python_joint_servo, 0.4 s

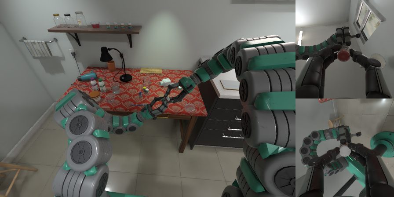R joints 19 10 -9 20 59 34 63, 557 -47 280, -25 75 -61, 0 -63 -78, 18, tips 0 -19 145, 12 15 146, -12 17 146. L joints -6 21 29 31 -118 -33 -93, 549 -24 261, 25 -75 61, 95 32 0, 16, tips 0 17 145, 12 -15 145, -12 -17 147. Camera 33 9 738, 74 8 -67, 11 -99 0
right.servo_j([0.333, 0.183, -0.159, 0.350, 1.024, 0.585, 1.093])
right.gripper.move(0.018)
right.move_thumb(0.000, -0.019, 0.145)
right.move_index(0.012, 0.015, 0.146)
right.move_middle(-0.012, 0.017, 0.146)
left.servo_j([-0.109, 0.364, 0.503, 0.533, -2.058, -0.581, -1.629])
left.gripper.move(0.016)
left.move_thumb(0.000, 0.017, 0.145)
left.move_index(0.012, -0.015, 0.145)
left.move_middle(-0.012, -0.017, 0.147)

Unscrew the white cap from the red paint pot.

right.servo_j([0.328, 0.178, -0.161, 0.350, 1.025, 0.586, 1.110])
right.gripper.move(0.004)
right.move_thumb(0.000, 0.009, 0.131)
right.move_index(0.012, -0.005, 0.136)
right.move_middle(-0.012, -0.004, 0.136)
left.servo_j([-0.104, 0.363, 0.503, 0.533, -2.062, -0.582, -1.630])
left.gripper.move(0.001)
left.move_thumb(0.000, -0.009, 0.131)
left.move_index(0.012, 0.002, 0.137)
left.move_middle(-0.012, 0.010, 0.134)
